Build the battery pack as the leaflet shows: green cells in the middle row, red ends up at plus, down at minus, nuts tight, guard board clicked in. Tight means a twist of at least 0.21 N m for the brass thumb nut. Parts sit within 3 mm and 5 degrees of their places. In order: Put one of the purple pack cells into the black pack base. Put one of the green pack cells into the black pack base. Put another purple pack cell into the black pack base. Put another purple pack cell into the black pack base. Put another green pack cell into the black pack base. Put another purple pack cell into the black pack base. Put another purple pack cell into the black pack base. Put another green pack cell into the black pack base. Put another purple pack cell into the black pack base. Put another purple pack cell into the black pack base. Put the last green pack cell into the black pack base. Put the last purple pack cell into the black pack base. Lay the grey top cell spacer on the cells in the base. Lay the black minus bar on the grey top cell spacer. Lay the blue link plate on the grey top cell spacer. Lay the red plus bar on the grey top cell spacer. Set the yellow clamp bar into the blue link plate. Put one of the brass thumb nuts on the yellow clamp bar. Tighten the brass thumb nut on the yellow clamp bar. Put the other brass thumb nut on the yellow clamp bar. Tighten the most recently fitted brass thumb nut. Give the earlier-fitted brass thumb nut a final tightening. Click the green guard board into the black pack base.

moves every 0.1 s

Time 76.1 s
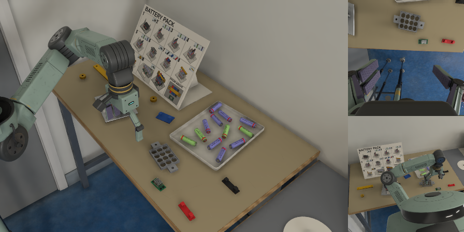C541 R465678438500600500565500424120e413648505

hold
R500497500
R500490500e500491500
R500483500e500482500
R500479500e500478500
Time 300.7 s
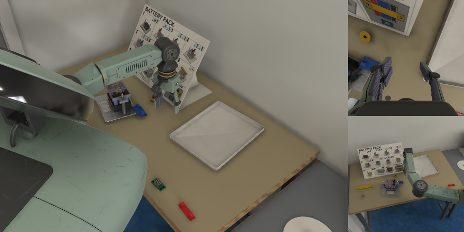C541 R495712505500600500583500445068e423659452

R516456459500504500500
R521454448500506500500
R524454442499507500500
R525456441499507500500
R524459439499507500500
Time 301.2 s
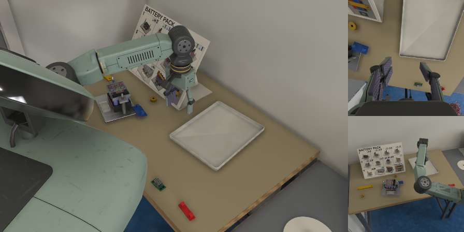C541 R507688476500600501577500436068e422645448

R522466440499507500500
R522477440499507500500
R523488440499507500500
R524496439498507500500
R523499441498506500500e523488500
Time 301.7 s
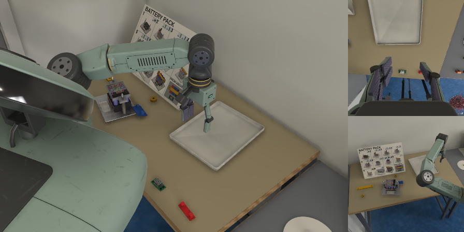C541 R519679444500600501568500427068e430637447

R521500447499506500500
R518500455499505500500
R513500468499504500500
R507500483
hold
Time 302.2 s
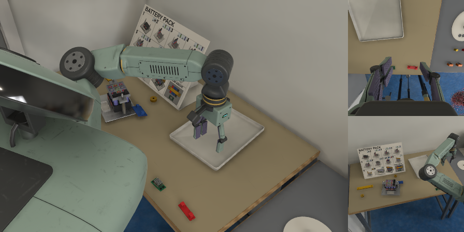C541 R526679427500600501563501422068e439632447

R501500499
hold
hold
R497499502
R493499506501500499500
R482500515504500499500
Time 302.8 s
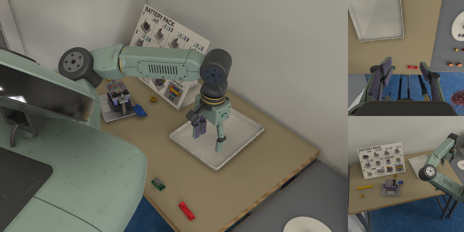C541 R525679428501600501563500423068e438633447

R471501525506500499500
R460500533508500498500
R454499537509500497500e445509487
R452499539509500497500
R453500540509500498500
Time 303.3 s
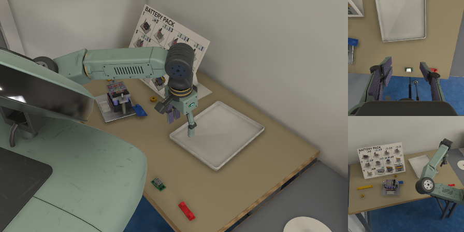C541 R504679445505599515563508423068e413638442

R453500541510500498500
R453500539510500498500
R458499533509500498500
R464499529507500499500
R478500519505500499500
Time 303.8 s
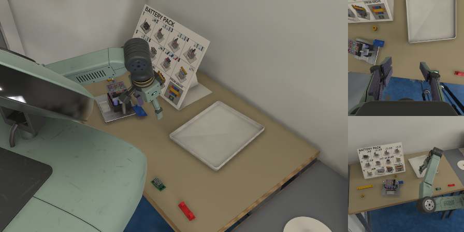C541 R479678465509595531564518425068e389650430

R489501510
R496501503
hold
hold
hold
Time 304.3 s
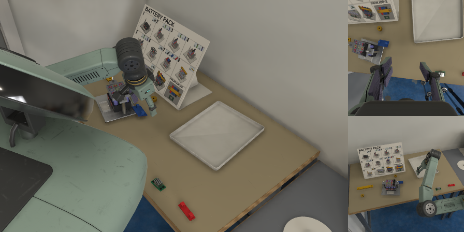C541 R478679467510594532564519426068e388650429

R500500502500497500503
R499500505499492499500
R498501512496481497497
R498501519493470494500
R497500526491461493500
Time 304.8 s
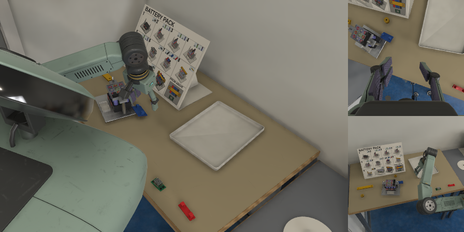C541 R477679475504596526590508457066e392646431

R497500530491455494500
R497500531492452495500
R497501531494451496500
R496505530495451497500
R497510529496452499500
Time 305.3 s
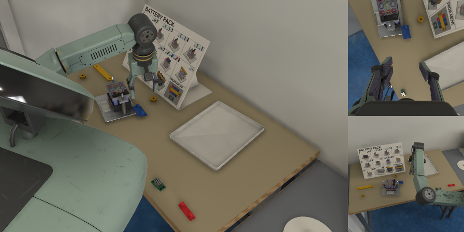C541 R475681489494599513593501537066e401640436

R497520530497451500500
R497528530498451501500
R496532530499451503500
R496534530500451505500
R497535529502452506500
